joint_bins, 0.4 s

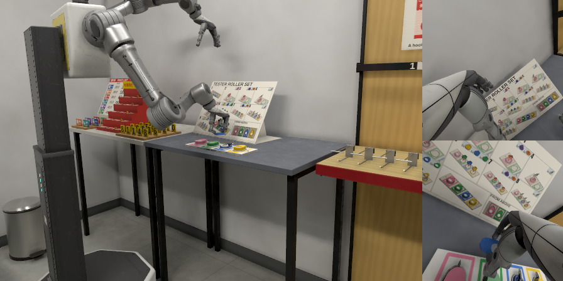R joints 17 27 -36 105 6 -74 52, 610 -200 910, 0 5 -100, 100 -9 0, 21, tips 15 23 123, 17 73 124, 7 49 68, -11 47 60. L joints 114 37 -89 78 -95 72 -112, 674 -41 1348, 0 0 -100, -100 0 0, 104, tips 9 10 133, 25 -112 135, 7 -113 135, -11 -113 131. Torso joints 893. Base. Camera -373 -1526 1196, 57 80 -19, 81 -58 -3

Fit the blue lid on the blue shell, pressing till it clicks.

122 115 138 123 97 101 168 16 128 128 128 128 128 128 128 128 128 128 128 128 128 128 128 128 128 128 128 255 128 128 128 128 128 128 128 128 128 128 128 128 128 128 128 128
